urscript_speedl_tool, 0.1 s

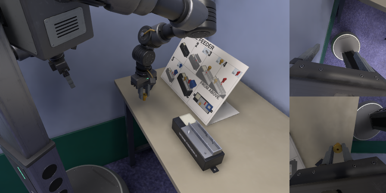R -6 666 821, 0 100 0, -79 1 -61, 27. L -359 613 879, 17 98 9, 48 0 -88, 110. Base. Camera 739, 0 64 77, 100 0 0

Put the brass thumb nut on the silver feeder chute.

speedl(in_tool([0.249, 0.014, -0.093, 0.00, -0.01, -0.27]), a=5) # right
rq_move(214) # right
speedl(in_tool([0.000, 0.000, 0.000, 0.00, 0.00, 0.00]), a=5) # left
rq_move(0) # left
set_base([0.000, 0.000, 0.00])
